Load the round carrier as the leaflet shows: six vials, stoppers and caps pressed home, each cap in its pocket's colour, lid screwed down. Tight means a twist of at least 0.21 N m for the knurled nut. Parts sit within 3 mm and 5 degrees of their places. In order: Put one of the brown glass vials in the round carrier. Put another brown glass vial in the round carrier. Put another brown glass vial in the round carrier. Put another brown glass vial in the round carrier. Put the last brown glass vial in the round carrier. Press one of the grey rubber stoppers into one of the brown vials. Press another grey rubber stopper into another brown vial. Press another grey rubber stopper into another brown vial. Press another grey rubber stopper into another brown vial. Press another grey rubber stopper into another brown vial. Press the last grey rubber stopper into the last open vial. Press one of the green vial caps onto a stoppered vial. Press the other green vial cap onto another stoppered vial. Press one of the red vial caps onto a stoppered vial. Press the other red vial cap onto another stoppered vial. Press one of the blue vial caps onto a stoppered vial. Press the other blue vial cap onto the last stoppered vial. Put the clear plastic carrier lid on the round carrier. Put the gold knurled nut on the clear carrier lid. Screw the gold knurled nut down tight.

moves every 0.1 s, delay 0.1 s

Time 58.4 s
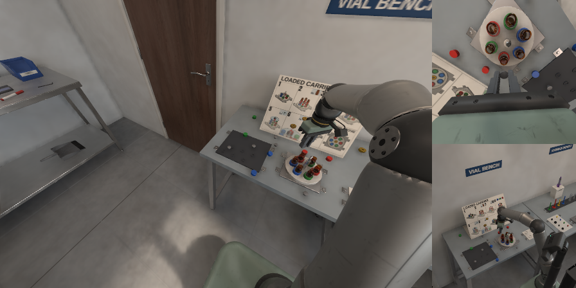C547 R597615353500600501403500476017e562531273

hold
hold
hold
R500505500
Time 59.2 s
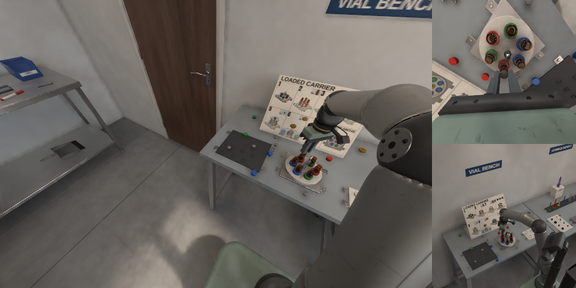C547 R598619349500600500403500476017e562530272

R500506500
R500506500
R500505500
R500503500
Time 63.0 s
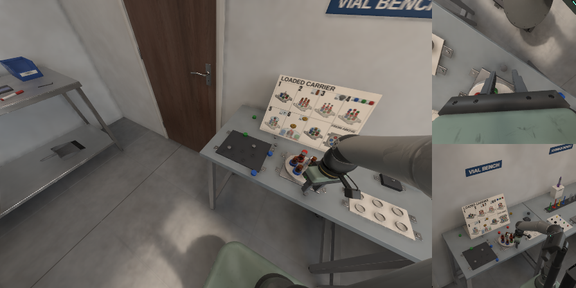C547 R589631310500600500401500489035e552521244

R500504500500501500500
hold
R500500500
R500501500
R500507500
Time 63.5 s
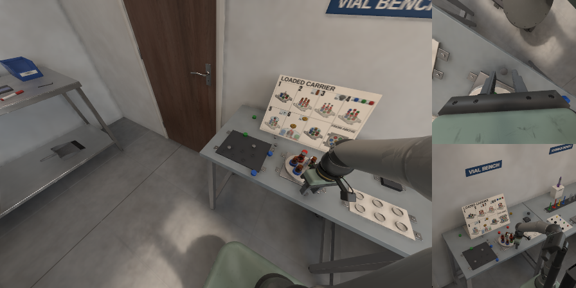C547 R589633310500600500400500490035e553521246

R500513500
R500510500
hold
hold
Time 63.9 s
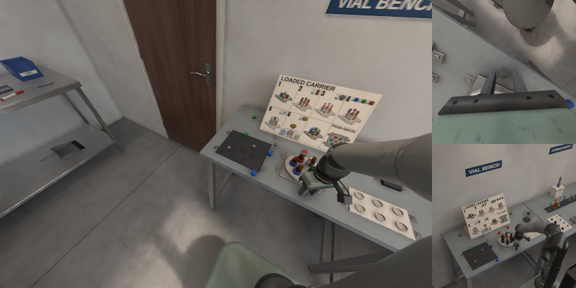C547 R589637310500600500400500490035e554522249

hold
R500500500500499500475
hold
R500500500500500500500
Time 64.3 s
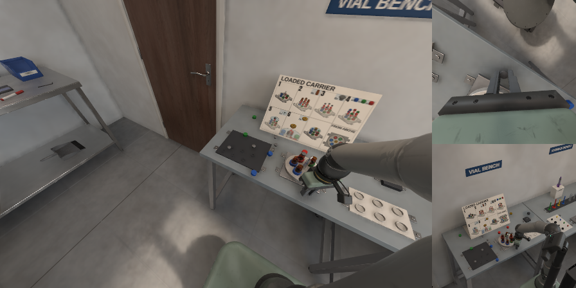C547 R589637310500600500401500489017e554522249

hold
R500498500500500500492
R500488501
R501476503
R504467508
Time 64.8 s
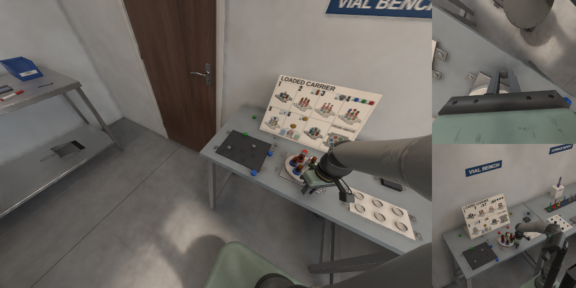C547 R589633310500600500401500490017e554522247

R507463516
R511464524
R513470530
R513485530
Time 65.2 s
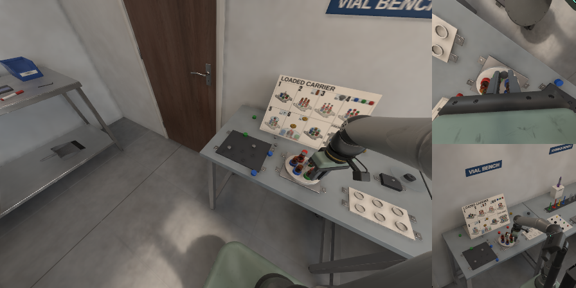C547 R593617319500600500401500490017e553521246

R511499524
R506504514
R502502504
hold
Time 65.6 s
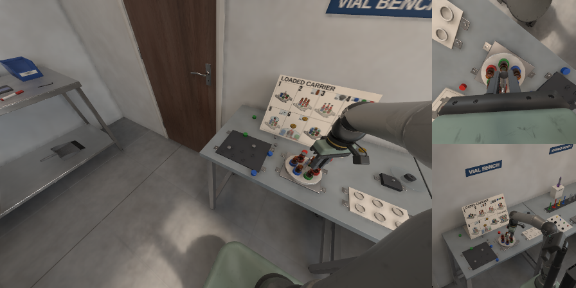C547 R597616327500600499401500490017e557523254

R500500500
R500501500
R500505500
R500509499
R500510499
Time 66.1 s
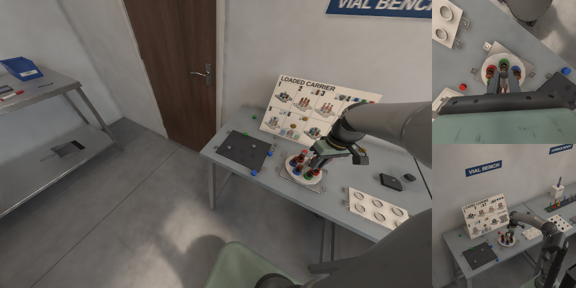C547 R597617327500600500401500490017e557523254

R500509500
R500507500
R500506500
R500506500
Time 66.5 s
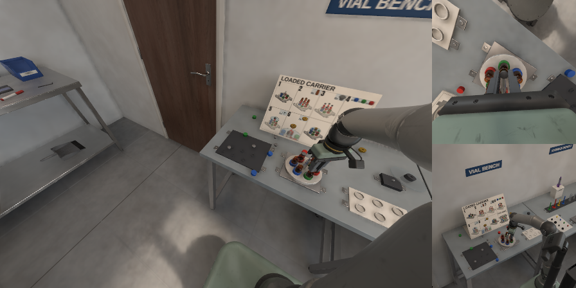C547 R597621327500600500401500490017e557524255

R500505500
R500503500
hold
hold
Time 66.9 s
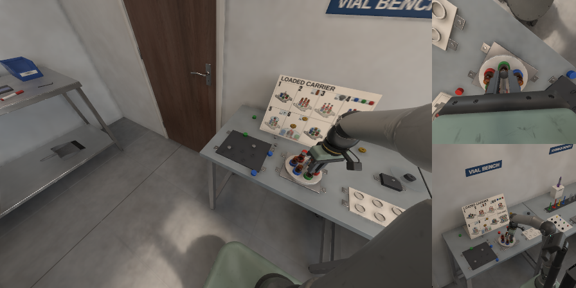C547 R597623327500600500401500490017e558524256

R500501500500500500515
R500501500500500500509
hold
hold
R500497500
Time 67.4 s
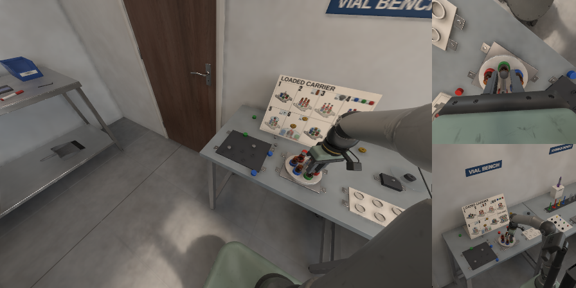C547 R597623327500600500401500490026e558524256

R500493500
R500493500500500500482
hold
hold
